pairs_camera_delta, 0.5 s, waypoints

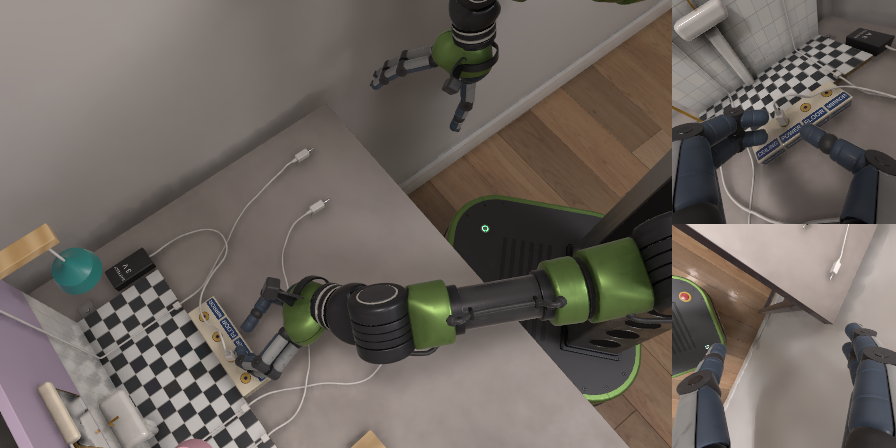R 131 -195 963, -45 42 79, -86 -45 -25, 126, tips 0 -75 146, 12 74 147, -12 74 147. L -131 166 850, -81 45 38, -6 -70 71, 30, tips 0 24 130, 12 -23 130, -12 -23 131. Camera 1684, -2 -38 -92

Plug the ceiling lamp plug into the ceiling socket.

R: position x=+0 y=+0 z=+0 | L: position x=+22 y=-20 z=-8 rotation rx=+1.8 ry=+1.1 rz=-2.4 grip=+1 thumb thumb_x=+0 thumb_y=+1 thumb_z=+0 index index_x=+0 index_y=+0 index_z=+1 middle middle_x=+0 middle_y=+0 middle_z=+0
